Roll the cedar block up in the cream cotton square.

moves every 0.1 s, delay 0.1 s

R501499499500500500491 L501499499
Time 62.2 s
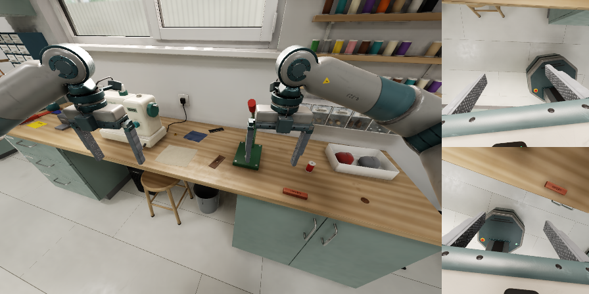C537 R539582339500600500599500489128e617541316 L423581339500600500599500489128e356551302

R507506501500508500500e508494494
R518516505500520500492e519485485
R528525509500531500500e527485479
R533528511500537501491
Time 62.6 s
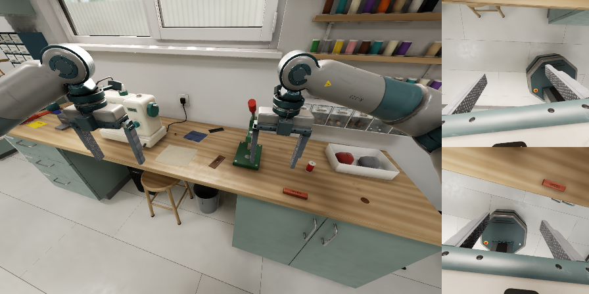C537 R543585340501600500597499476111e619539315 L423581339500600500599500489128e357551302

R533529511501539501500
R533530511501539500492
R533530511500538500500
R532530512500538500491
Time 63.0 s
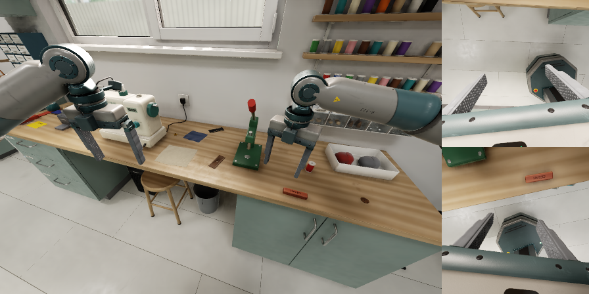C537 R555597345500600500572500431094e630541307 L423581339500600500599500489128e356551302

R533530511500538500500
R533530511501539500491
R532530511501539500500e516513486
R533530511500538500491
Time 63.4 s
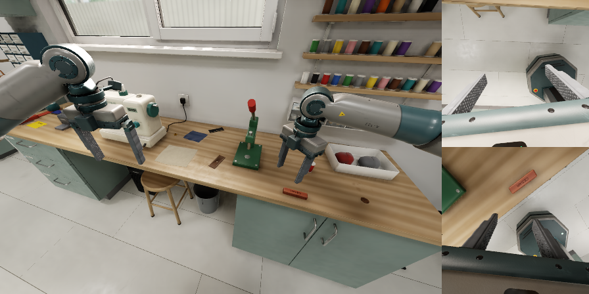C537 R565607349500600500539500408076e635546303 L423581339500600500599500489128e356551302

R533532512500538500500
R535536512500538500492
R533538512501537500500
R529539510501535500500
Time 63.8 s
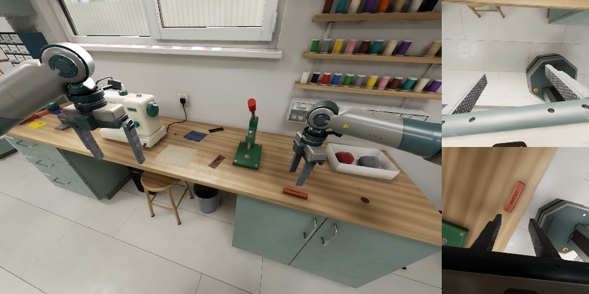C537 R578620354500600499488499401059e641552297 L423581339500600500599500489128e356551302

R520537506501527500500
R511535503501515499497
R504530500
R501523500
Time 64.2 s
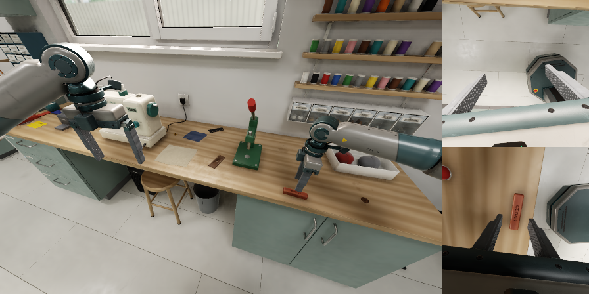C537 R583632356500600500465500406056e643559296 L423581339500600500599500489128e356551302

R500515500500500500500
hold
hold
hold
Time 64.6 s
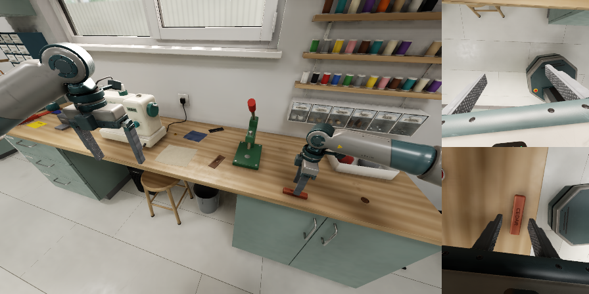C537 R583636356500600500465500406056e642561296 L423581339500600500599500489128e356551302

hold
hold
hold
R500498498
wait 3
R501501499
R502510497
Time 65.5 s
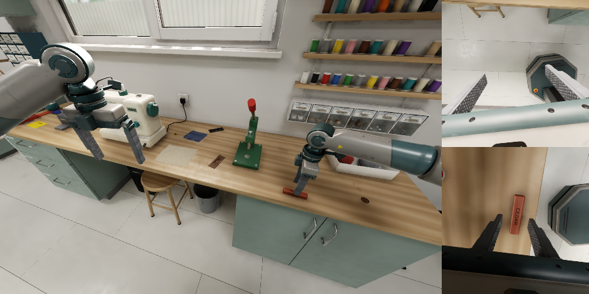C537 R583636356500600500465500406056e643561296 L423581339500600500599500489128e356551302

R504519495500499500500
R504523495
R503520497e500508499
R501513498e499503501
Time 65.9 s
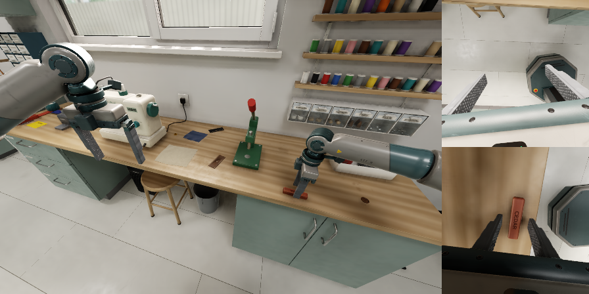C537 R583641355500600500466500406056e643563295 L423581339500600500599500489128e356551302

R500507499
R500502499
hold
hold
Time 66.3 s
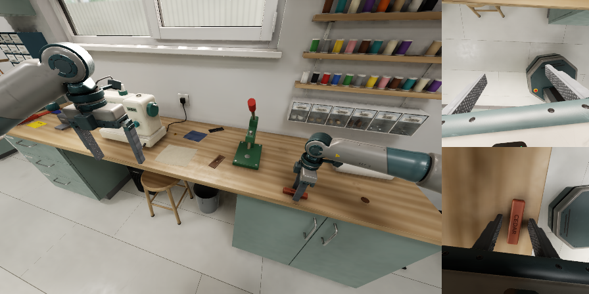C537 R584645355500600500466500406056e643564295 L423581339500600500599500489128e356551302

R500499499500500500460
R500499499500500500460
R500499499500500500460
R500499499500500500490
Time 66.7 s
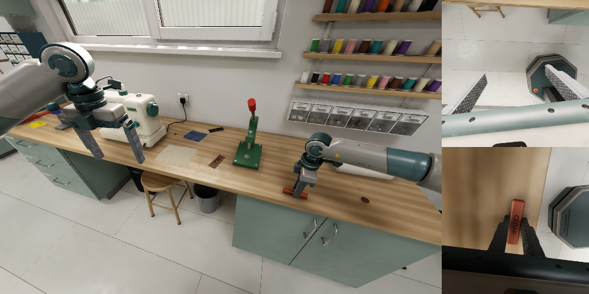C537 R584645355500600500466500406025e643564295 L423580339500600500599500489128e356551302

R500498499500500500490
R500491499501500500490
R500482499
R500472499
R499466499500499500500
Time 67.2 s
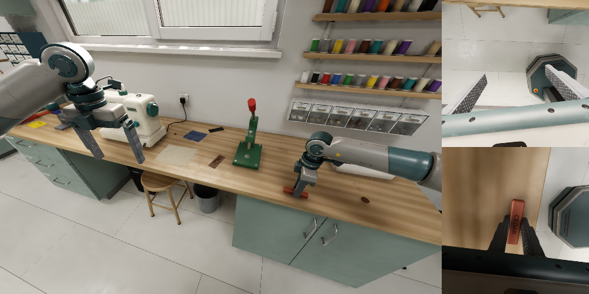C537 R584642355500600501466501406025e643563295 L423581339500600500599500489128e356551302

R493464499499494500500
R485467498499488500500
R472474496500478500500
R461482494500469500500
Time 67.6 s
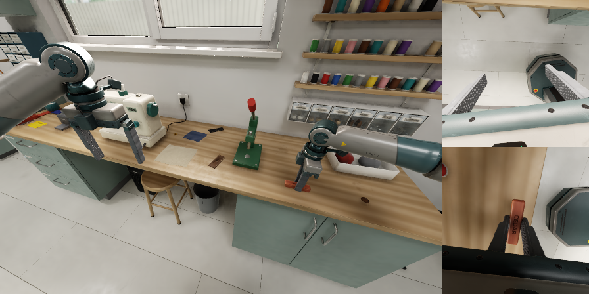C537 R581631355500600500472500404025e643558296 L423580339500600500599500489128e356551302

R452491493500462500500
R449497493500460500500
R448501493500460500500e470500528
R448502493500460500500e468500528
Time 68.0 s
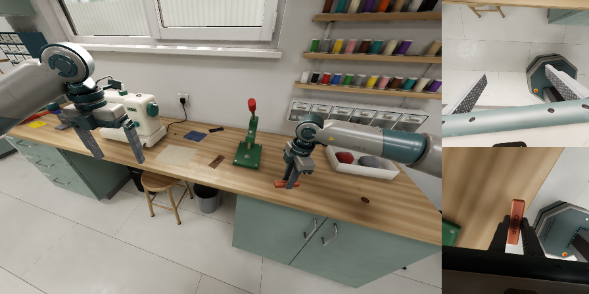C537 R567627353500600500512500401025e636556303 L423581339500600500599500489128e356551302

R448501493500460501500e466498528
R447501493500460501500e464501527
R447501497500460501500
R446501501500461500500
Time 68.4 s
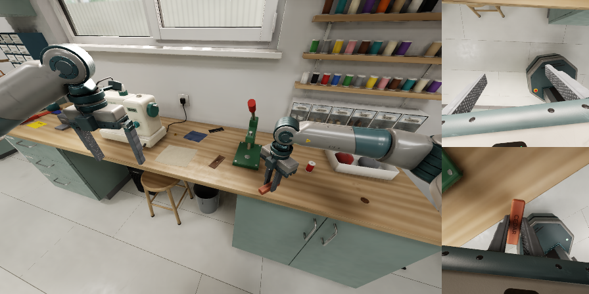C537 R549628351500600500557500418025e625556312 L423581339500600500599500489128e356551302

R447501508500465500500
R447500514501470500500
R448500522501475501500
R448500528501478501500
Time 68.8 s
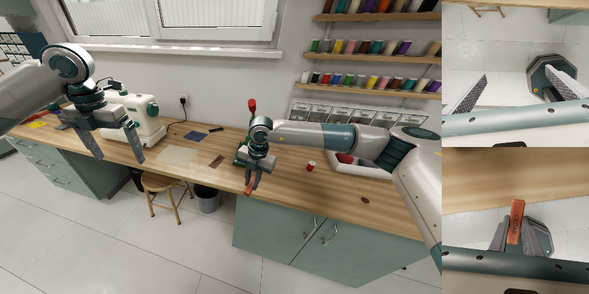C537 R530629353500600500586500449025e609557322 L423581339500600500599500489128e357551302

R448500534501480501500
R448500536501481500500
R452499534501483500500
R458499529501485500500
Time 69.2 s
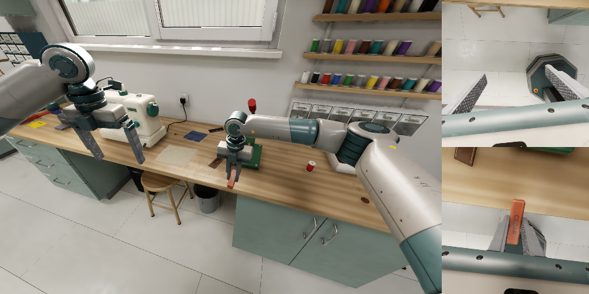C537 R512629364500600499596500473025e589557329 L423581339500600500599500489128e357551302

R469499522502488501500
R479499515502492501500
R489499508
R495499503501498500500
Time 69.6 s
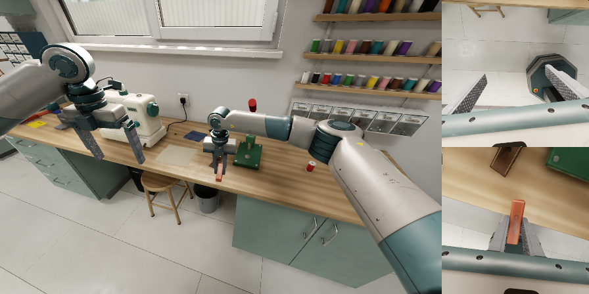C537 R499629372500600500599500488025e575558332 L423581339500600500599500489128e357551302

hold
hold
hold
hold
hold
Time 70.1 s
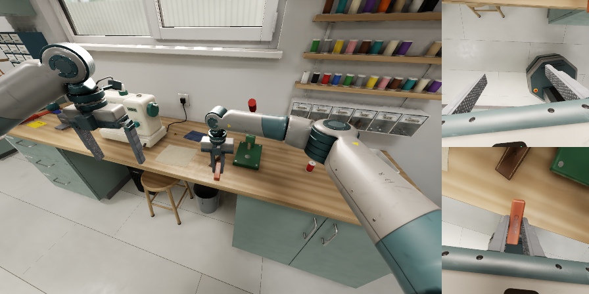C537 R497629373500600501600500490025e573558332 L423581339500600500599500489128e357551302

R502499499
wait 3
B499500500
B491500500
B477500500
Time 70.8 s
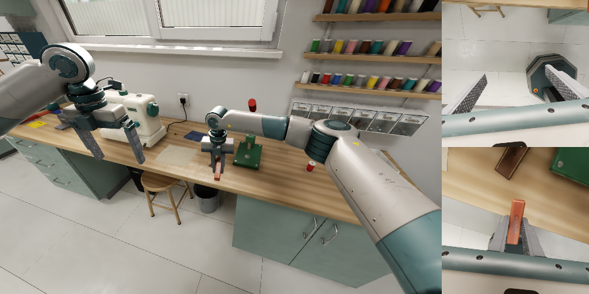C537 R498629373500600501600500490025e573558332 L423581339500600500599500489128e357551302

B461500500
B450500500
B445500500
B446500500
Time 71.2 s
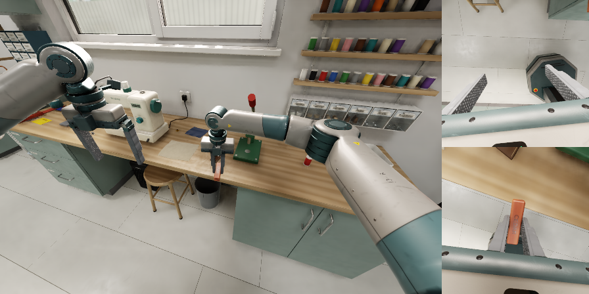C537 R498629372500600500600500490025e573557331 L423581338500600499599500489128e356551300

B454500500
B467500500
B483500500
B497502500
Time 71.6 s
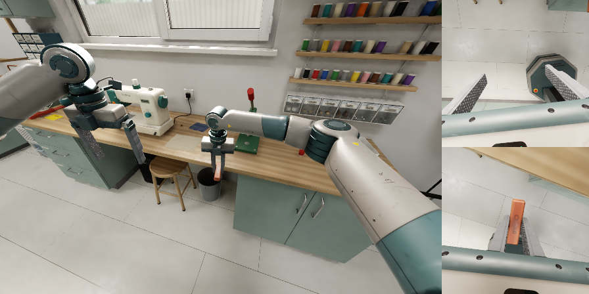C537 R498629374500600501600500490025e573558334 L423581340500600500599500489128e357551304

B506508498
B511515496
B515523495
B520529494
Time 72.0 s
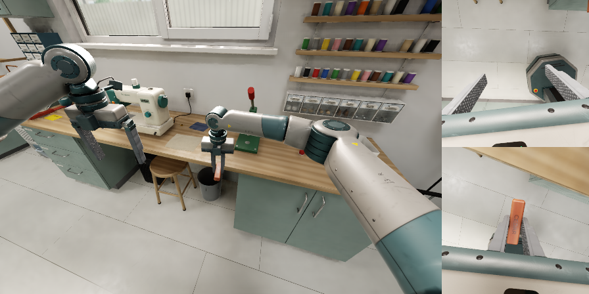C537 R497630374499600500600501490025e572558332 L423581340500600499599500489128e356551302

B524536491
B528541490
B531546489
B534550488
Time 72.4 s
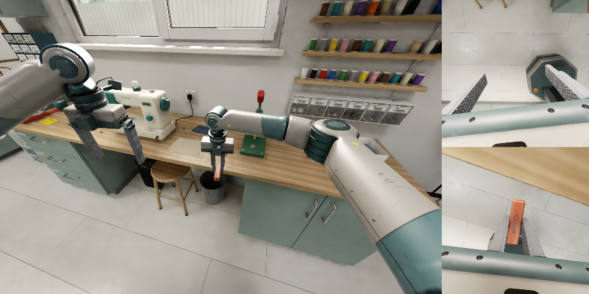C537 R497629374500600501600500490025e572558333 L423581339500600500599500489128e356551302

B537554486
B539557486
B540559486
B541560486
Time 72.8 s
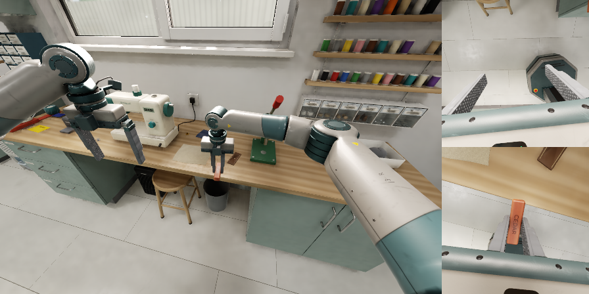C537 R498629373500600501600500490025e572558332 L423581339500600500599500489128e357551302

B541559485
B540558486
B538557486
B536554487
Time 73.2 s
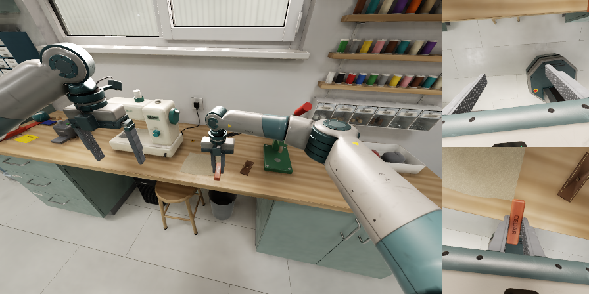C537 R498629373500600501600500490025e573558332 L423581339500600500599500489128e357551302

B534550488
B531546489
B528541490
B524535491
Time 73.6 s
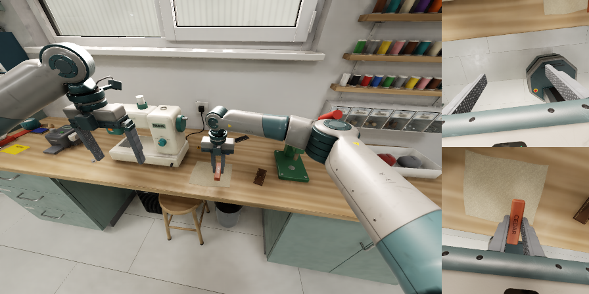C537 R498629373500600501600500490025e574558332 L423581339500600500599500489128e357551301

B520529493
B515522495
B510515497
B505508498
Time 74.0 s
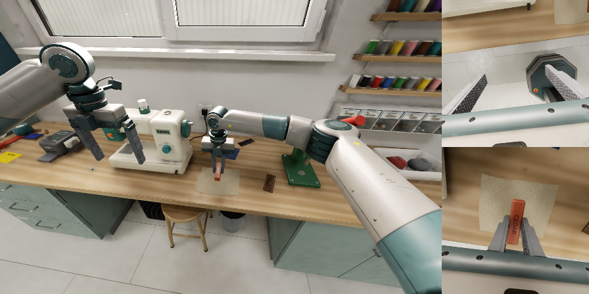C537 R498629373500600500600500490025e574558331 L423581339500600499599500489128e358551301

hold
hold
hold
hold
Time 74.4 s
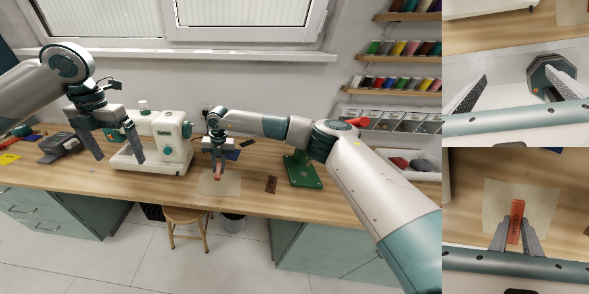C537 R498629373500600501600500490025e573558332 L423581339500600500599500489128e357551302

hold
hold
hold
R501500499 L504501499501500499483
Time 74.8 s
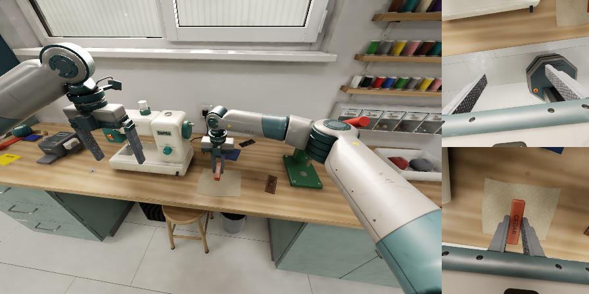C537 R498629373500600501600500490025e573558332 L423581339500600500599500489128e357551302

R501506499 L516512501503499494500e495500493
R500513499 L529526503505498487480e490508487
R500512499 L539535504507497483500e488514484
L542538505507497481484
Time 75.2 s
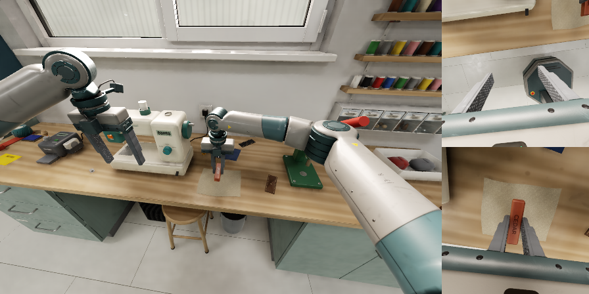C537 R498631373500600501600500490025e573559332 L427585340506600502599494490094e355551300

L544538505508497480500
R501499499 L545537505508497480483
L545537505509497479500
L543536505508497480488
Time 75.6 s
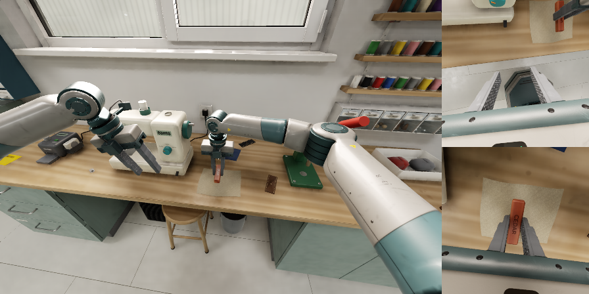C537 R498633373500600501600500490025e573560332 L442598342528595511596473492061e352559295

L539533505507497481500
L534528504507498484495
L527522503505498487500
L520515501504499491500
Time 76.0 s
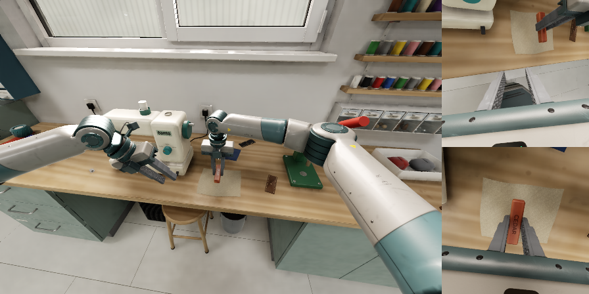C537 R498633373500600501600500490025e573560332 L455610344547586520588454492044e350566290

L512508500
hold
L502500499501499499500
hold
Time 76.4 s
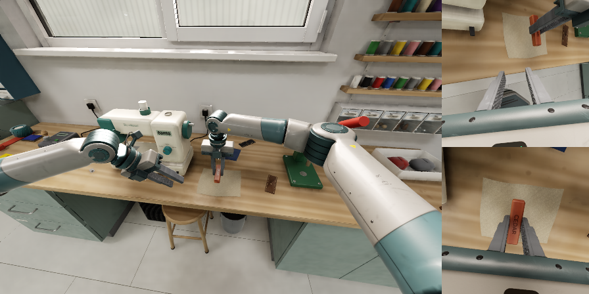C537 R498633373500600501600500490025e573560332 L460615345553581524585447491044e350569289

hold
L501499499500500500500
R501500499
R502508500
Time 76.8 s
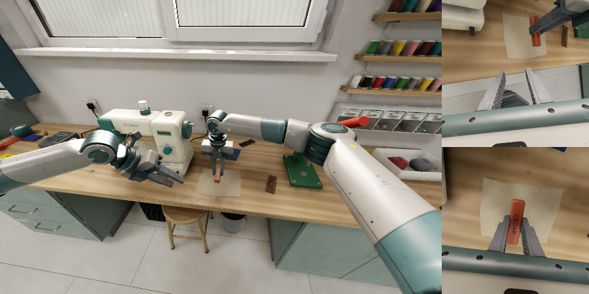C537 R498633373500600501600500490025e573560332 L460615345554581524584447492044e350570289

R502517500500501500500
R502524500
R501524499
R501520499
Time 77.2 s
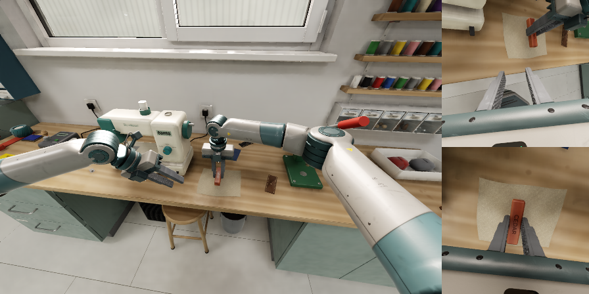C537 R498639374500600500599500489025e572563332 L460615345553581524584447492044e350570289

R501514498
R501508499
R501504499
R501501499
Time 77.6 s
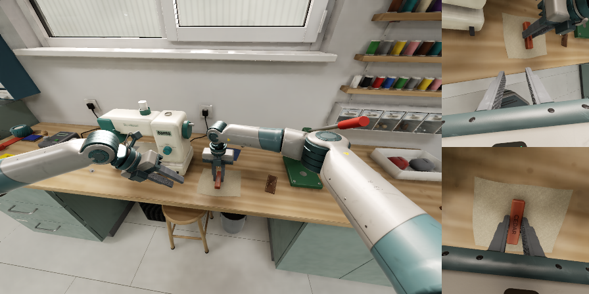C537 R498644374500600500599500489025e572566332 L460615345553581524584447492044e350570289

R501500499500500500514
R501499499500500500513
hold
hold
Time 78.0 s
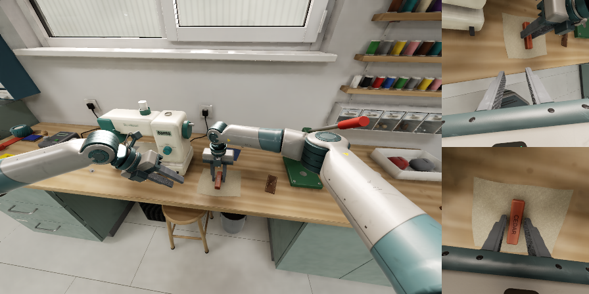C537 R498645374500600500599500489038e572567332 L460615345553581524584447492044e350570289

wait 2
R501490498
R500482498
R495477498
R488480498500500500504
R476487499
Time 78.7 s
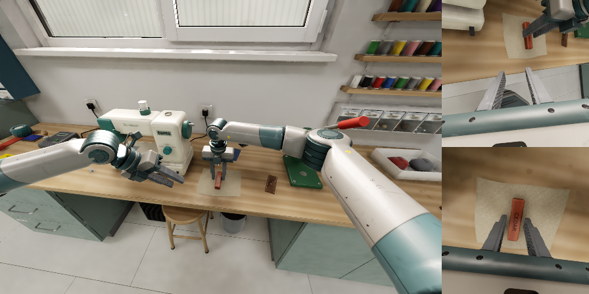C537 R498640374500600501599500489038e572564332 L460615345553581524584447492044e350570289

R465495501
R458504501500500499500
R457511501500500498500
R468515500
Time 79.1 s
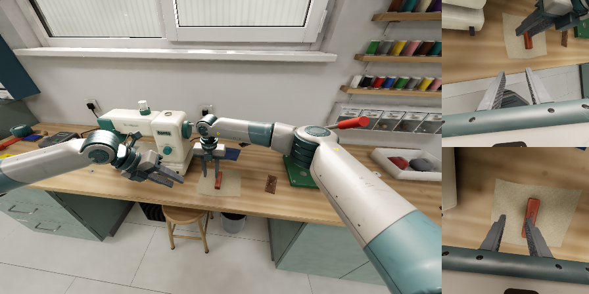C537 R487638374500600500599500489042e561563332 L460615345553581524584447492044e350570289

R481517500
R493516500
R498514500
R500511500
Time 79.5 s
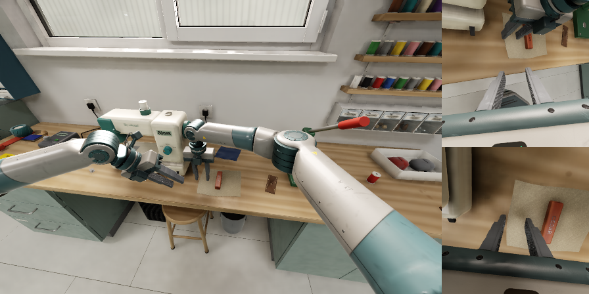C537 R479644374502600500599498489042e551566331 L460615345553581524584447492044e350570289

R501508499
R502504499
R503504499500500500489
R505503499
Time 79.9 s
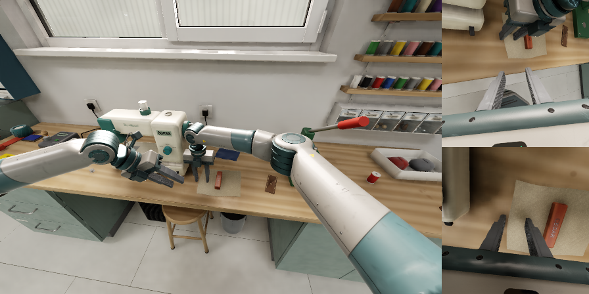C537 R478646375502600500599498489042e550568331 L460615345553581524584447491044e350570289

R507503498500500501489
R509503498
R509503498500500501490
R510504498
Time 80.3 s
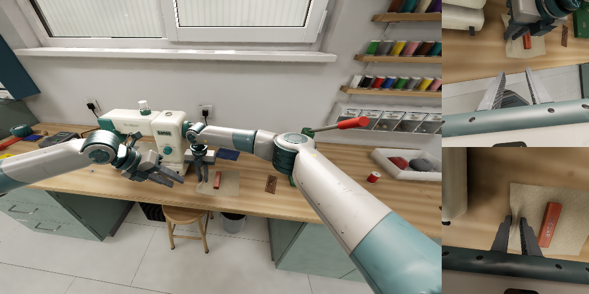C537 R480646375502600500599498490020e552568332 L460615345554581524584447492044e350570289

R509504498500500500495
R509504498500500500495
R508504498
hold
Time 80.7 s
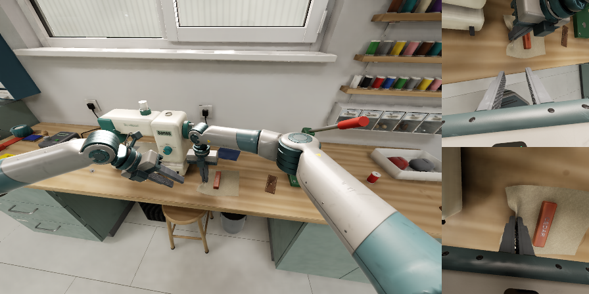C537 R482646374501600500599499490003e555568332 L460615345554581524584447492044e350570289

hold
hold
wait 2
R503498499
R504491499
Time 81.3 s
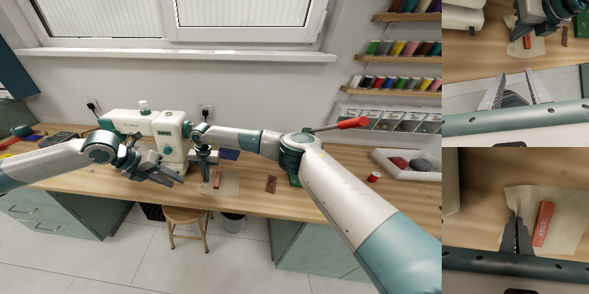C537 R483646374501600500599499490003e556568332 L460615345554581524584447492044e350570289

R504483498
R505476498500500503500
R509473497501500509500
R516474497502500516500
